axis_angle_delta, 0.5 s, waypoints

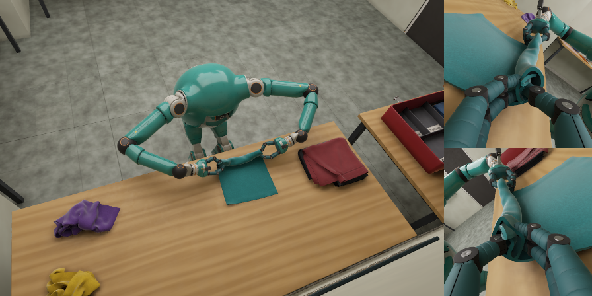R 461 -106 851, 0 95 -31, 85 -17 -50, 0, tips 0 -12 144, 12 2 146, -12 2 146. L 468 127 851, 0 -95 -31, -85 -16 50, 0, tips 0 11 146, 12 -3 146, -12 -3 146. Base. Camera 1103 -476 2130, -48 27 -83, 37 92 8

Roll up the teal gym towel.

right position: 0.2 0.0 0.0; rotation: -0.02 0.95 -0.32 21.6; gripper: 0.0; thumb: 0.0 2.7 -1.6; index: 0.0 -2.1 -1.3; middle: 0.0 -2.1 -1.2
left position: 0.2 -0.1 -0.1; rotation: 0.03 0.95 0.32 21.7; thumb: 0.0 -3.0 -1.9; index: 0.0 2.1 -1.2; middle: 0.0 2.3 -1.3
